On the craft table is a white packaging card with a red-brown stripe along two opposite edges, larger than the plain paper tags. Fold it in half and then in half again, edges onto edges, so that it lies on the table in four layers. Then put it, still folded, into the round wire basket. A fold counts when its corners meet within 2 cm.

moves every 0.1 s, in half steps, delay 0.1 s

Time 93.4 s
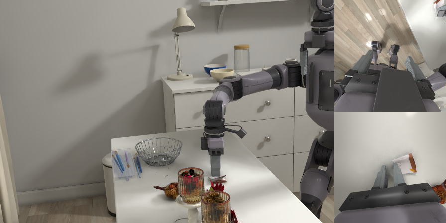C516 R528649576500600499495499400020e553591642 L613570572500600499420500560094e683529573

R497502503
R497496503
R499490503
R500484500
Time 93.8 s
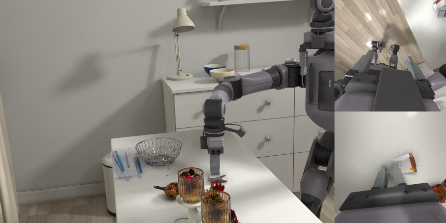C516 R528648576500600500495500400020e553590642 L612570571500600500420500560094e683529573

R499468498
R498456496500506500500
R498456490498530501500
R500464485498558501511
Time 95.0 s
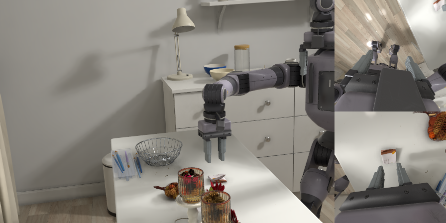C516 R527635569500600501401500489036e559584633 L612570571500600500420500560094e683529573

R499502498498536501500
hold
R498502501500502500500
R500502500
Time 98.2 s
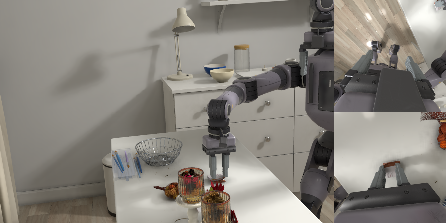C516 R529644563500600500402500481030e564588626 L612570571500600500420500560094e683529573

R498464516500500500540
R494470522500500500540
R497480523
R498490516
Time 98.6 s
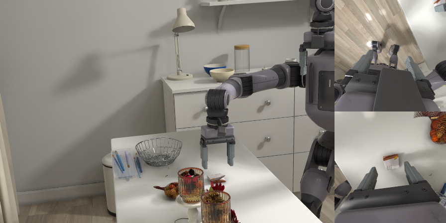C516 R529638567500600500402500481075e560585631 L612570571500600500420500560094e683529573

R498498505
hold
R500502500
hold
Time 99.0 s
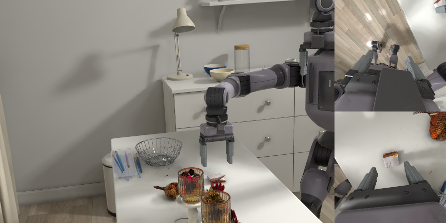C516 R529638568500600500402500481075e559585632 L612570571500600500420500560094e683529573

hold
hold
R496514502
R494530502
R493544503
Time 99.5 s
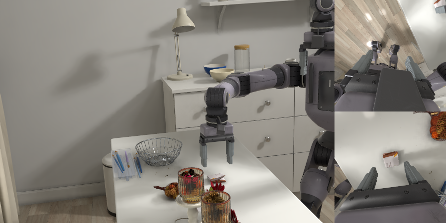C516 R528639568500600500402500481075e559587632 L612570571500600500420500560094e683529573

R494548501500500500497
R496542500
R500532500
R500518500500500500496
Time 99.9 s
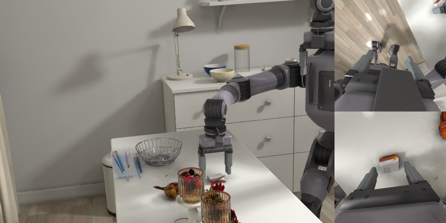C516 R527649568500600501402500481075e559591632 L612570571500600500420500560094e683529573

hold
R500500500500500500497
hold
R500498500498500501497
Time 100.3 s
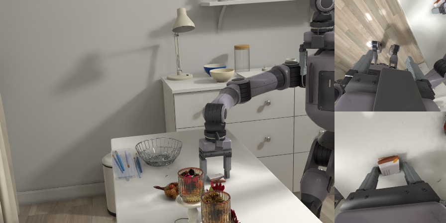C516 R527650569500600501402500481068e559591632 L612570571500600500420500560094e683529573

hold
R500500500500500500497
hold
R500500500500500500497
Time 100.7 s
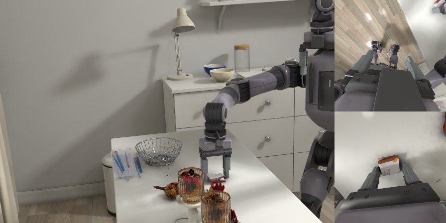C516 R527650568500600500402500481062e559591632 L612570571500600500420500560094e683529573

hold
R500500500500500500497
hold
R500500500500500500497
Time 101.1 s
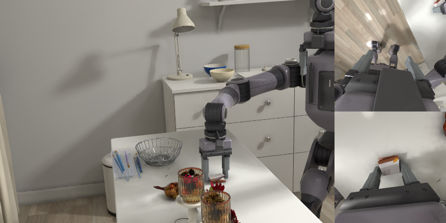C516 R527650568500600500402500481056e559591632 L612570571500600500420500560094e683529573

hold
R500500500500500500497
hold
hold
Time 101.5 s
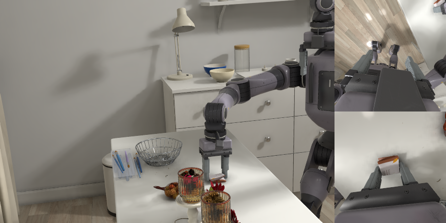C516 R527650569500600500402500481051e559591632 L612570571500600500420500560094e683529573

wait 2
R498480501
R495456504499500503500
R488430512498500505500
R479416522498500505500
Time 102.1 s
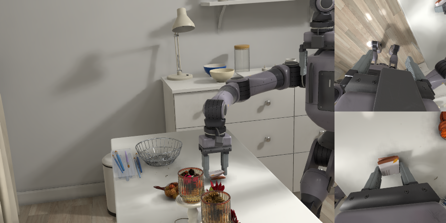C516 R526644569499600500402499481051e558587634 L612570571500600500420500560094e683529573

R465416535498500505500
R453428549498500505500e480460544
R442444558497500508500
R436454563497500508500
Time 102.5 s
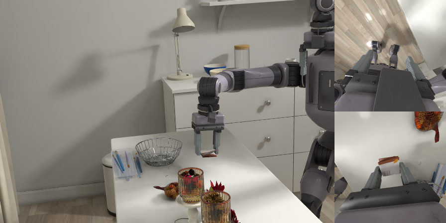C516 R518627577494600498402494481051e553579643 L612570571500600500420500560094e683529573

R431468567499500507500
R427476569498502505500
R428486570498500505500
R428492570499500507500
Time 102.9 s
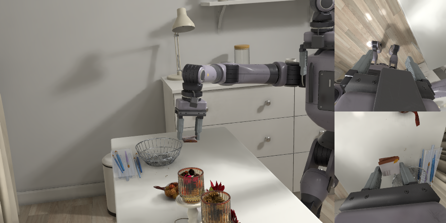C516 R504621591489599496402489482051e550577653 L612570571500600500420500560094e683529573

R427500569497500508500
R427508569497500508500
R429522568497500508500
R434534564497500508500
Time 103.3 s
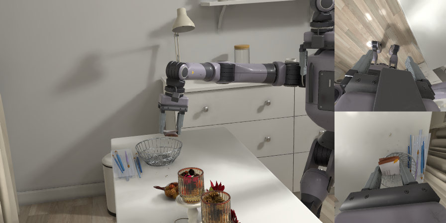C516 R490621605485599493403484482051e548578659 L612570571500600500420500560094e683529573

R450546546497500508500
R469550529497500508500
R486534513498500505500
hold
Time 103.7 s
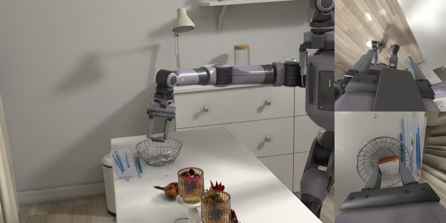C516 R479631616478597491404477482051e546583666 L612570571500600500420500560094e683529573

hold
R502500499
hold
R500504500
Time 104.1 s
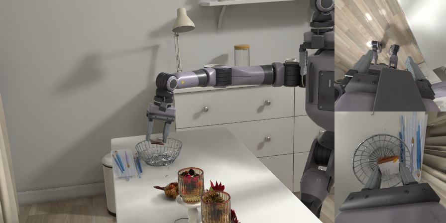C516 R479631616478597491404477482051e546583666 L612570571500600500420500560094e683529573

R500516500
R503530501
R503540501
R503544501
